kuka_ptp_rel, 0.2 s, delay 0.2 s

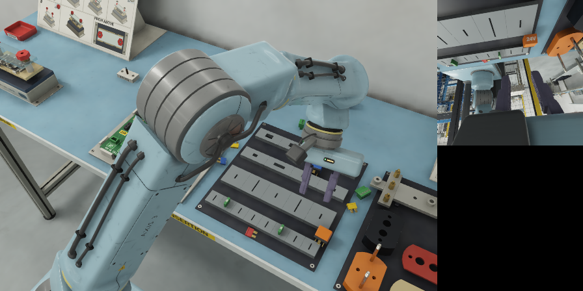R joints 35 30 18 95 -54 104 -49, 444 -213 109, -50 -6 -86, 10 -99 1, 33. Torso joints 424. Camera 12 -327 703, 55 39 -74, 53 -84 -5

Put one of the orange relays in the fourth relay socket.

PTP_REL {A1 0.03, A2 2.59, A3 -0.72, A4 -0.54, A5 0.72, A6 -1.39, A7 1.82}
